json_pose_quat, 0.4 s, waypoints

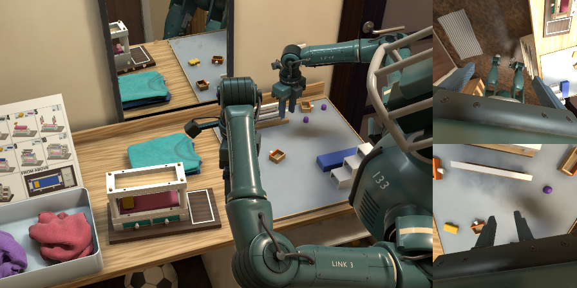R 354 -568 116, 0 0 -100, -61 -79 0, 34. L 406 95 435, 0 0 -100, 0 -100 0, 110. Base. Camera 272 872 1205, 17 -74 -65, -98 -21 -1
{"right": {"position": [0.354, -0.568, 0.116], "rotation": [0.002, -0.946, 0.324, -0.001], "gripper": 0.034}, "left": {"position": [0.406, 0.095, 0.435], "rotation": [0.000, 1.000, 0.000, 0.000], "gripper": 0.110}, "base": [0.000, 0.000, 0.000]}

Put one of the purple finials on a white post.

{"right": {"position": [0.290, -0.667, 0.070], "rotation": [0.002, -0.965, 0.262, -0.001]}}
